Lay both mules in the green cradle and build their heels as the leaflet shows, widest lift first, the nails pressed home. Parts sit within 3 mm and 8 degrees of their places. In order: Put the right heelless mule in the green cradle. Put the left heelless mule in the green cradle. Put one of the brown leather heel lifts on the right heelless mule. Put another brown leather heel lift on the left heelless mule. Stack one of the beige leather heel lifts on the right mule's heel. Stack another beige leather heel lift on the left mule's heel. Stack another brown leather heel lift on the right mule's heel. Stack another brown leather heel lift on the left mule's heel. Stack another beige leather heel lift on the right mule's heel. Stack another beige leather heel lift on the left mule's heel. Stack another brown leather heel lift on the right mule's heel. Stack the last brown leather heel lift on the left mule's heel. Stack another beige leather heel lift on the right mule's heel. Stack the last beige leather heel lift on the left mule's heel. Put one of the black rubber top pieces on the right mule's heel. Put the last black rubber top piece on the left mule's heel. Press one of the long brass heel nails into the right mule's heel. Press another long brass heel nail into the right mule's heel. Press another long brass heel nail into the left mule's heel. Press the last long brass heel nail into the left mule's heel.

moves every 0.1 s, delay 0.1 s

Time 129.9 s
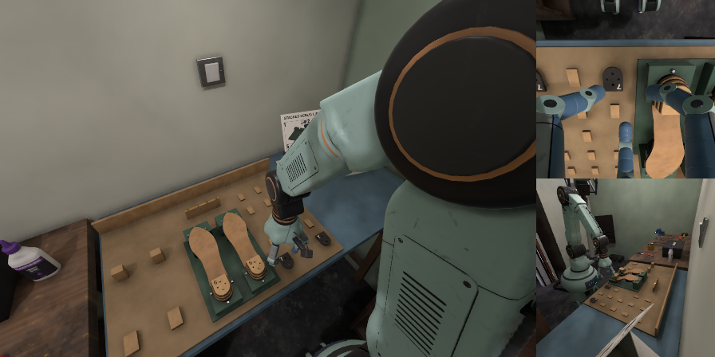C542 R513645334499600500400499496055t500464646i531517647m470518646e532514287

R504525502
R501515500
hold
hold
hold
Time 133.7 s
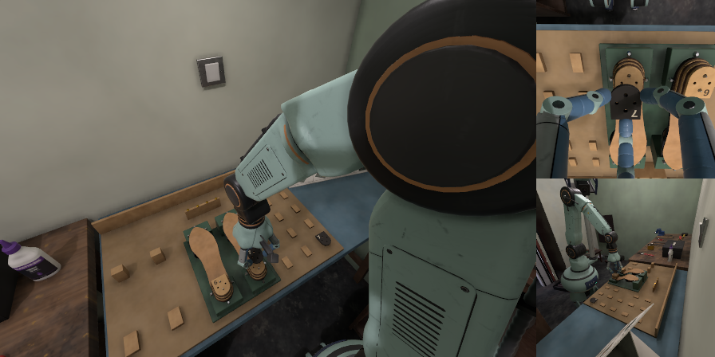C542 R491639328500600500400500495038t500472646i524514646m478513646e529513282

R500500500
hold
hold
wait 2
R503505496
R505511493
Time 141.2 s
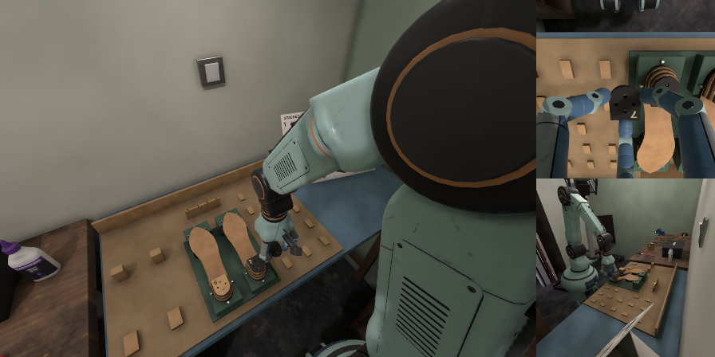C542 R500639330501600501400501496038t500472646i523513646m477513646e531513281

R453501476
R454501477
R455501477
R461501480
R470501485
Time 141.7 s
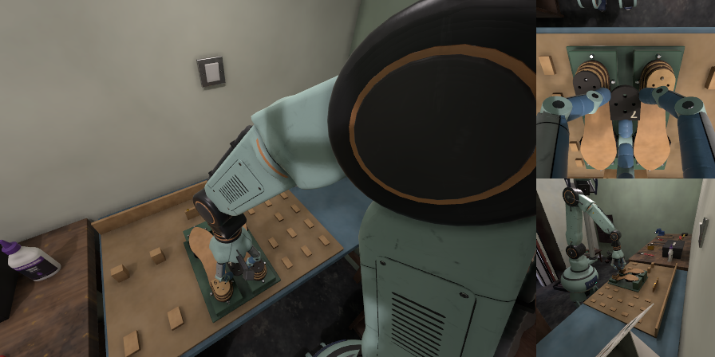C542 R476639317501600501400501496038t500472646i523513646m477513646e523514281

R481501491
R492500496
R498500499
hold
hold
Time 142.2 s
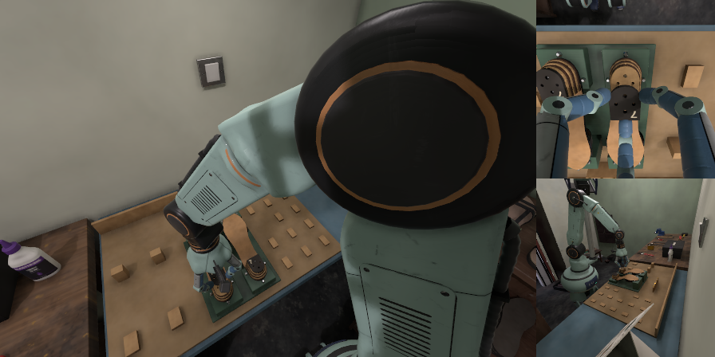C542 R469639314500600500400500496038t500472646i523513646m477513646e521515282

hold
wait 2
R502505496
R504511493
R504513493500501500500
R503511495t500508497i492494497m507495497
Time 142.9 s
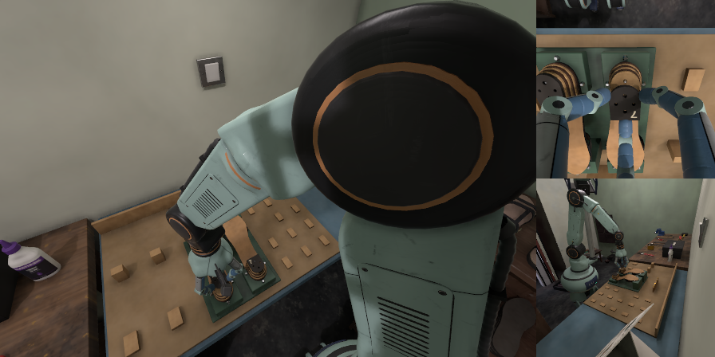C542 R470642312500600500400500496038t500472646i523513646m477513646e521515282

R501507498
R500504500
R500504501
R500504501
R499503500
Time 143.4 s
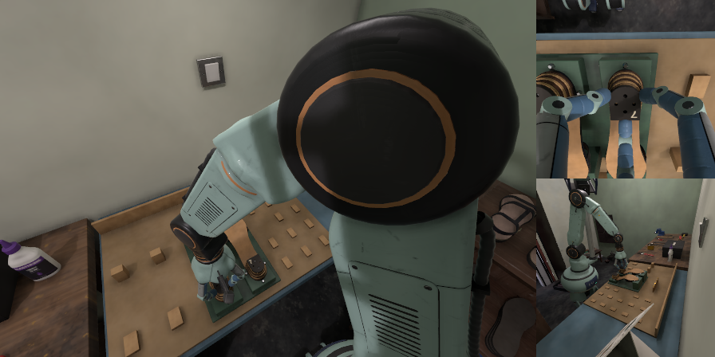C542 R470646311500600500400500497038t500472646i524513647m477513646e518517283

hold
R500501500
hold
hold
Rt500504499i492496497m506498498
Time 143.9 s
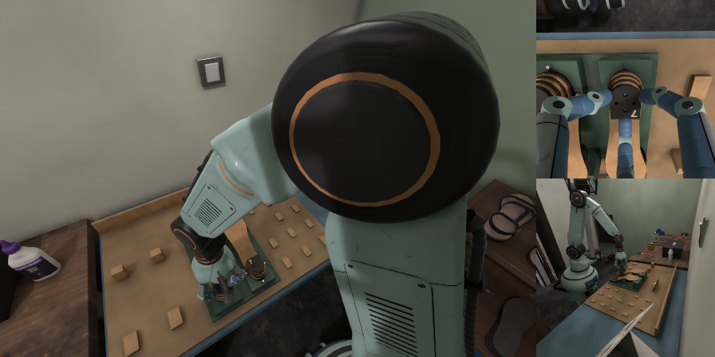C542 R470646311500600500400500497033t500475645i522512646m480511645e518516283

Rm504499500
Rt500502500i493496498m505498499
Rt500503500i494496499m505497499
Ri494495498m506497498
R502504500500500499500i494495498
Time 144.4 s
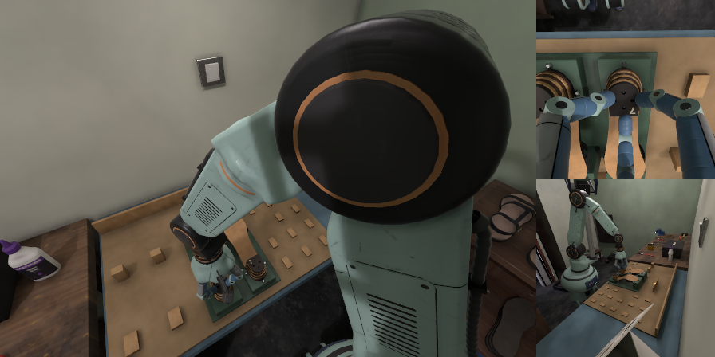C542 R470646311499600500400499497027t500478645i517512645m482510645e518516283

Rt500503499i495495498
Rt500499500i500497500m501500499
Rt500492501i508501502m493504501
Rt500488502i513504502m489507502
Rt500487502i512505502m489507502
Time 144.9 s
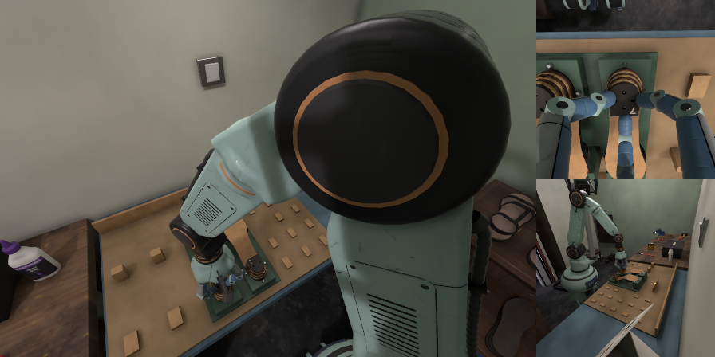C542 R470646311500600500400500497032t500477644i521513645m479512645e518517283

Ri507503501
Rt500497500
hold
R500497500
R500490500
